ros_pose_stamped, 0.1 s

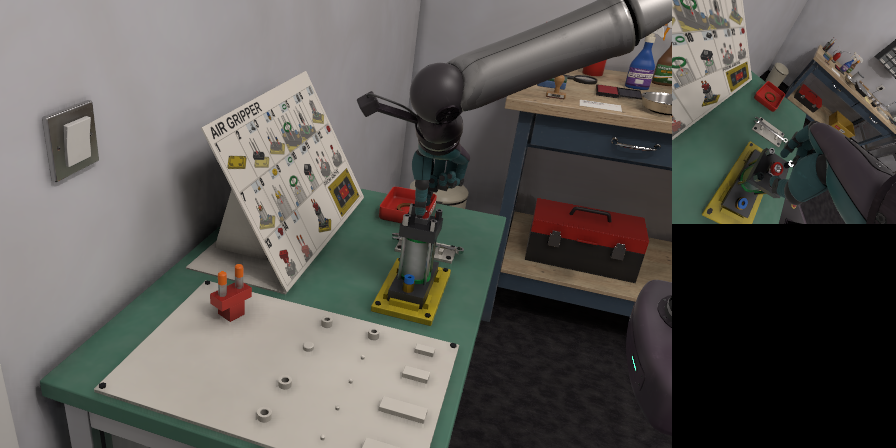R 493 -43 161, 2 2 -100, 0 -100 -2, 18, tips 15 24 124, 15 70 125, 6 44 74, -10 40 66, -22 39 59. Base. Camera 344 881 588, 27 -85 -46, -94 -33 6
pose: {position: {x: 0.4932, y: -0.0429, z: 0.1615}, orientation: {x: -1.000, y: 0.000, z: -0.008, w: 0.008}}
gripper: {position: 0.0179}
thumb: {thumb_x: 0.0153, thumb_y: 0.0241, thumb_z: 0.1243}
index: {index_x: 0.0152, index_y: 0.0699, index_z: 0.1254}
middle: {middle_x: 0.0064, middle_y: 0.0440, middle_z: 0.0743}
ring: {ring_x: -0.0096, ring_y: 0.0402, ring_z: 0.0657}
little: {little_x: -0.0217, little_y: 0.0390, little_z: 0.0593}
base: {forward: 0.0000, left: 0.0000, turn_left: 0.000}

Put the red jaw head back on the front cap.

pose: {position: {x: 0.4924, y: -0.0432, z: 0.1819}, orientation: {x: -1.000, y: 0.000, z: -0.007, w: 0.008}}
gripper: {position: 0.0175}
thumb: {thumb_x: 0.0150, thumb_y: 0.0236, thumb_z: 0.1241}
index: {index_x: 0.0151, index_y: 0.0696, index_z: 0.1254}
middle: {middle_x: 0.0064, middle_y: 0.0441, middle_z: 0.0745}
ring: {ring_x: -0.0096, ring_y: 0.0401, ring_z: 0.0657}
little: {little_x: -0.0215, little_y: 0.0389, little_z: 0.0593}
base: {forward: -0.0001, left: 0.0001, turn_left: 0.000}
